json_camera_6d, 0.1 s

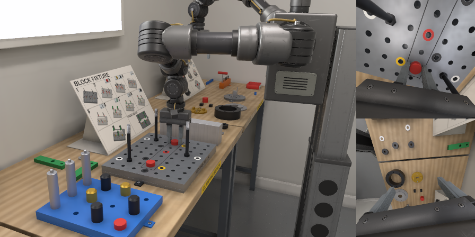R 87 -305 1564, -3 95 32, -97 -10 22, 110. L -12 84 1232, -3 95 31, -96 -11 25, 31. Base. Camera 514, 3 -95 -32
{"right": {"position": [0.087, -0.305, 1.564], "rotation": [-0.245, 0.301, -0.922, -0.969, -0.102, 0.224], "gripper": 0.110}, "left": {"position": [-0.012, 0.084, 1.232], "rotation": [-0.275, 0.295, -0.915, -0.961, -0.110, 0.254], "gripper": 0.031}, "base": [0.000, 0.000, 0.000]}

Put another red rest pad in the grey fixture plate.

{"right": {"position": [0.087, -0.305, 1.564], "rotation": [-0.245, 0.301, -0.922, -0.969, -0.102, 0.224], "gripper": 0.110}, "left": {"position": [-0.012, 0.084, 1.232], "rotation": [-0.275, 0.295, -0.915, -0.961, -0.111, 0.253], "gripper": 0.041}, "base": [0.000, 0.000, 0.000]}
